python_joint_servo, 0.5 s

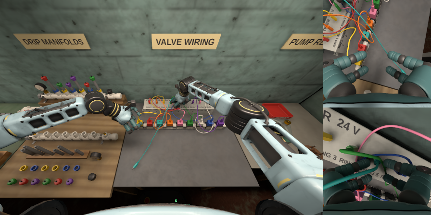R joints 74 12 -88 42 75 -65 96, 659 -127 84, 24 5 -97, 44 -89 6, 23, tips 19 -20 109, 19 19 109, -19 20 109, -19 -19 109. L joints 75 65 -86 121 93 -51 65, 437 113 190, 15 -57 -81, -97 -26 0, 37, tips 19 27 111, 19 -27 111, -19 -26 111, -19 27 111. Torso joints 751. Base. Head 0 49. Camera 133 1 648, 66 0 -75, 0 -100 0
right.servo_j([1.299, 0.215, -1.530, 0.741, 1.311, -1.127, 1.671])
right.gripper.move(0.023)
right.move_thumb(0.019, -0.020, 0.109)
right.move_index(0.019, 0.019, 0.109)
right.move_middle(-0.019, 0.020, 0.109)
right.move_ring(-0.019, -0.019, 0.109)
left.servo_j([1.307, 1.130, -1.509, 2.104, 1.629, -0.891, 1.143])
left.gripper.move(0.037)
left.move_thumb(0.019, 0.027, 0.111)
left.move_index(0.019, -0.027, 0.111)
left.move_middle(-0.019, -0.026, 0.111)
left.move_ring(-0.019, 0.027, 0.111)
torso.move(0.751)
base.move(0.000, 0.000, 0.000)
head.move(-0.001, 0.850)

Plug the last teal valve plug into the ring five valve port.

right.servo_j([1.433, 0.467, -1.549, 1.220, 1.332, -1.280, 1.884])
right.gripper.move(0.021)
right.move_thumb(0.019, -0.019, 0.109)
right.move_middle(-0.019, 0.020, 0.110)
right.move_ring(-0.019, -0.018, 0.109)
left.move_ring(-0.019, 0.026, 0.110)
